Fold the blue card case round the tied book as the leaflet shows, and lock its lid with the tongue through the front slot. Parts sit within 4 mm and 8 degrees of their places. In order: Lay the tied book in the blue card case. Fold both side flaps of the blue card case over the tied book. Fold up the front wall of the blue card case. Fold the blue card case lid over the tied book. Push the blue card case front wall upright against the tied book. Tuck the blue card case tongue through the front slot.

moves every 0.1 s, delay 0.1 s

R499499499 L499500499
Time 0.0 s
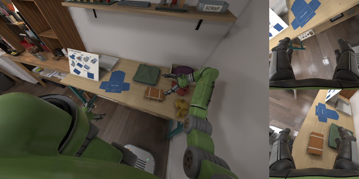C552 R557628362423561521504472596126t518426647i518574647m482574647r482426647e575616282 L431649320511573567572541444126t518574647i518426647m482426647r482574647e487634246

B502503500
R500499499 B506513500
L499500500 B511525500
B516537499
B520546499
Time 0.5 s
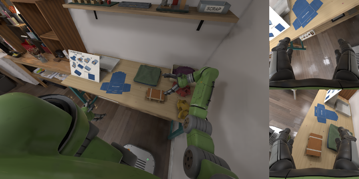C552 R556628363423560521504471596126t518426647i518574647m482574647r482426647e573616285 L430648322510573567571542444126t518574647i518426647m482426647r482574647e484634248

B524554499
B525558500
B526558499
B525555499
B522550499
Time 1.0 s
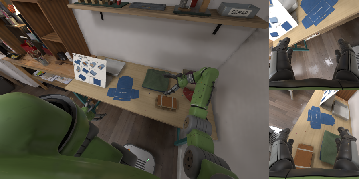C552 R557628362423561521504472596126t518426647i518574647m482574647r482426647e576616282 L431649320511574567572541443126t518574647i518426647m482426647r482574647e488634246

B518543500
B514532500
B509520500
hold
hold
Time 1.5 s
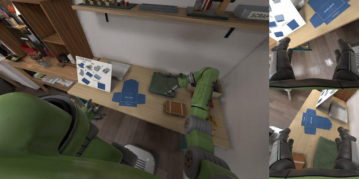C552 R558628361424561521504472596126t518426647i518574647m482574647r482426647e578616280 L432649319511574567572541443126t518574647i518426647m482426647r482574647e489633244

hold
hold
hold
hold
hold
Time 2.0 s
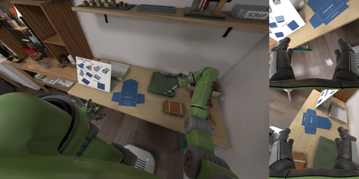C552 R557628362423560521504472596126t518426647i518574647m482574647r482426647e575616283 L431649321511574567571541443126t518574647i518426647m482426647r482574647e487634246

hold
hold
hold
hold
R499502499 L499503499
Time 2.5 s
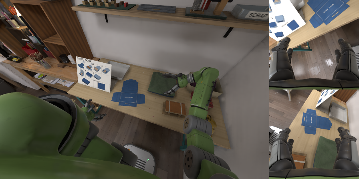C552 R557628362423561521504472596126t518426647i518574647m482574647r482426647e575616282 L431649321510573567571541444126t518574647i518426647m482426647r482574647e487634247

R499509500e500509501 L499510500e500509499
R499518500e500518501 L499518500e499518499
R499524499e500523500 L500523499e500523499
R500524499e500523500 L500524499e501523499
R500521498e500522500 L499522499e500523500
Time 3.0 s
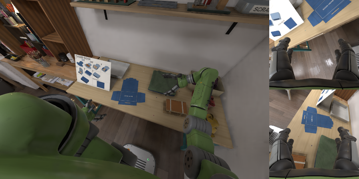C552 R557629362423561521504472596126t518426647i518574647m482574647r482426647e575616282 L431650321511574567571541443126t518574647i518426647m482426647r482574647e487634246

R500515499e501519501 L499516499e497521501
R499507499 Le498512501
hold
hold
hold
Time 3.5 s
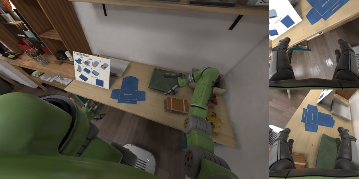C552 R557628362423561521504472596126t518426647i518574647m482574647r482426647e576616282 L431649321511573567572541444126t518574647i518426647m482426647r482574647e487634246

hold
L500500499
Lt500505498i500495498m500495498r500505498
Lt500514492i500486493m500486493r500514493
Lt500523485i500477486m500477486r500523486
Lt500521483i500477484m500477484r500523484
Lt500514488
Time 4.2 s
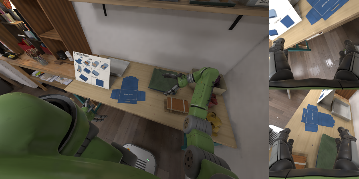C552 R557628362423561521504472596126t518426647i518574647m482574647r482426647e575616282 L431649321511574567572541444126t518596633i518406635m482406635r482594635e487634246

hold
Lt500501498
hold
R502500498499501499500 L497500502
R515505491495504491500 L486500517
R530512485490507483500 L474500534
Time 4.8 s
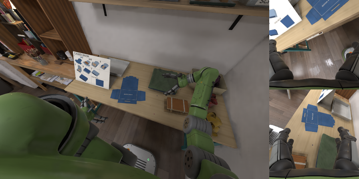C552 R558629361425562521504473596126t518426647i518574647m482574647r482426647e575616282 L430649322511574567572541443126t518600628i518399629m482399629r482601629e483635247

R536515482488509479500 L468499543
R537516482487509478500 L466499545
R537516482487509478500 L466499545
R538516481487509478500 L467498544
R538517481487509478500 L468498543
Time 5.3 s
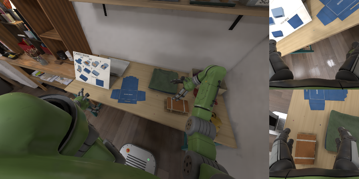C552 R579638352456589514514491599126t518426647i518574647m482574647r482426647e575609278 L414649345511574566571540443126t518600628i518399629m482399629r482601629e457639262

R536516482488509479500 L470498542t500496504i500503502m500503502r500497502
R522510488492505486500 L479498538t500491509i500510506m500510506r500490506
R508503495e497492499 L492498531500499500500t500487511i500513509m500513509r500487509e488499513
R501500498499500498500e498493500 L509497522497499497500t500487510i500513508m500513508r500487508e491499517
L524495514494499494500t500486509i500510507m500510507r500490507
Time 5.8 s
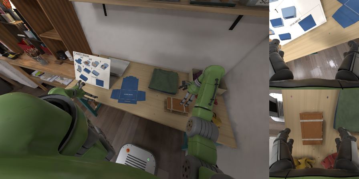C552 R591644346479598505522500598126t518426647i518574647m482574647r482426647e574607276 L404650364512574566572539443126t518589637i518409636m482409636r482591636e445638275

L538495506492498492500t500488508i500511507m500511507r500489507
L549494500492498491500t500490505i500512507m500512507r500488507
L555495497492499491500t500492503i500513506m500513506r500487506
L555494497492499491500t500500499i500506502m500506502r500494502
L555495498492499490500t500490503i500520506m500520506r500480506
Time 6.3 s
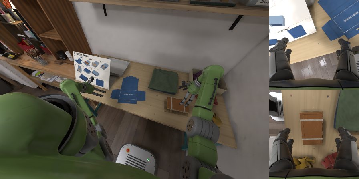C552 R591643346480598504522500598126t518426647i518574647m482574647r482426647e573606277 L427647367521580555578520441126t518572647i518426646m482426646r482574646e449635275

L555495498492499490500t500503499i500503500m500503500r500497500
L554495497492499490500t500501500
L554495497492499490500t500501499i500496498m500496498r500504498
L555496497491499490500t500486503i500517503m500517503r500483503e507496504
L555495498491499490500t500498500i500499500m500499500r500501500
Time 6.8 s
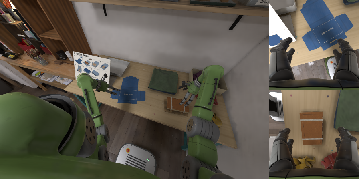C552 R591643346480598504522500598126t518426647i518574647m482574647r482426647e573606277 L456645366533583544582498443123t518571647i518432647m482432647r482568647e454631275

L555495498492499491500i500495499m500495499r500505499
L555495498492499490500
L555495497492499490500
L554495497492499490500
L554495498492499490500e508497510
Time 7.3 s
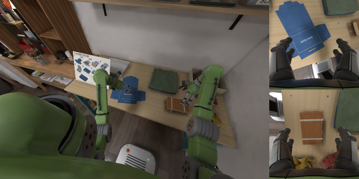C552 R591643346480598504522500598126t518426647i518574647m482574647r482426647e573606277 L485642365546583532581476447123t518570647i518430647m482430647r482569647e458628278

L551495498493499491500e509498511
L532497498495500494500e506499507
L512499499e502500503
Le500501501
L499499499
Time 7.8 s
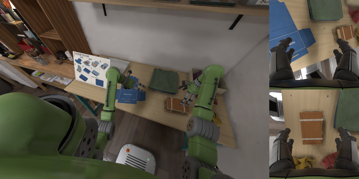C552 R591643346480598505522500598126t518426647i518574647m482574647r482426647e573606276 L503641364554581525579463451124t518570647i518430647m482430647r482570647e460627281

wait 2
L499499499
hold
R499499498
L499499499
hold
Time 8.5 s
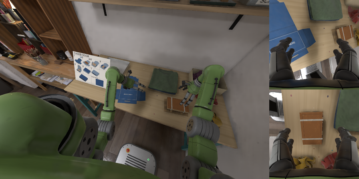C552 R591643346480598505522500598126t518426647i518574647m482574647r482426647e573606276 L502641364554580525578463450124t518570647i518430647m482430647r482570647e460627281

hold
R500516496
R499533493e498519492
R499540492e496519489
R500536493e497520492 Le500499501
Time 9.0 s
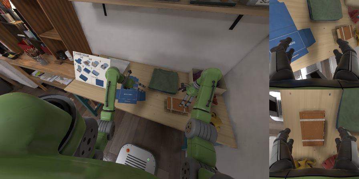C552 R591652345480598504522500598126t518426647i518574647m482574647r482426647e572612274 L502641364554580525578463450124t518570647i518430647m482430647r482570647e460627281

R500533495
R499529497
R499526498
R499523498
R500514499
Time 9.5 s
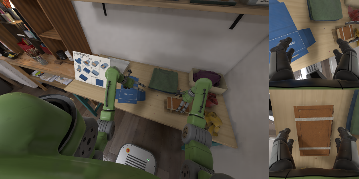C552 R591668343480598504522500598126t518426647i518574647m482574647r482426647e571620271 L502640364554580525578463450124t518570647i518430647m482430647r482570647e460626281

hold
R500499499
Rt500503500i500497500m500497500r500503500
Rt500508500i500492500m500492500r500508500
Rt500512500i500488500m500488500r500512500
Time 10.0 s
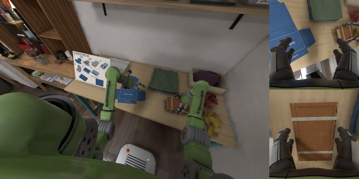C552 R591670343480598505522500598126t518428647i518572647m482572647r482428647e571621271 L502640364554580525578463450124t518570647i518430647m482430647r482570647e460626281

Rt500510500i500489500m500489500r500511500
Rt500508500i500496500m500496500r500504500
Rt500501500i500499500m500499500
Rt500508503i500479503m500479503r500521503
Rt500523503i500457499m500457499r500542499
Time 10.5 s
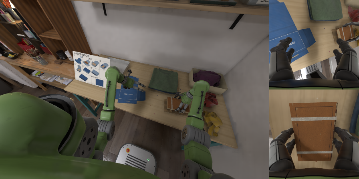C552 R591670343480598504522500598109t518438647i518563647m482563647r482438647e571620271 L502640364554580525578463450124t518570647i518430647m482430647r482570647e460626281

Rt500535501i500443494m500443494r500556493
Ri500445493m500445493r500556493
hold
hold
Rr500556493
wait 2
R499486499 L513505512503495502500t500505499i500494499m500494499r500506499
R500472498 L527512526506490505500t500511496i500489496m500489496r500511496
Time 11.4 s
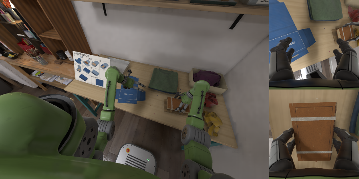C552 R591670343480598504522500598105t518439648i518560647m482560647r482439647e571620271 L503640365554580526579463451124t518570647i518430647m482430647r482570647e461627282

R504464496501501500500 L534514532508488507500t500515492i500485492m500485492r500515492
R508467491500503500500 L534514532508488507500t500518489i500483489m500483489r500517489
R513471484500507500500 L533513531509488507500t500517487i500481488m500481488r500519488
R517477478500510500500 L533513531509488507500t500512490
R512486484500508500500e503488489 L533513530509489506500
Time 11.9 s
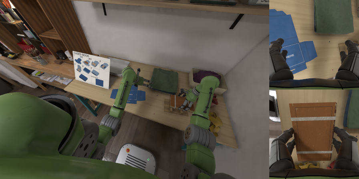C552 R595655338480598506529500596105t518439648i518560647m482560647r482439647e572613267 L519649383536582545591479465126t518595633i518406634m482406634r482594634e471628290

R505493493 L533514531509489506500i500497498m500497498r500503498
R500497499 L533515532509488507500
L533515533509488507500
L533514533509488506500
L531512529508489505500
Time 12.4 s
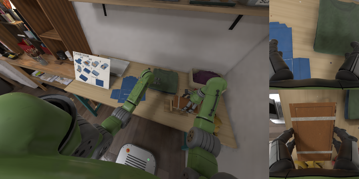C552 R597654336481598507534500594105t518439648i518560647m482560647r482439647e572612266 L536658401514578561598495483126t518598629i518401631m482401631r482599631e486623301

Re501498502 L520506517506493503500e523491515
L507500505503498501500
hold
R498497499500500500500
hold
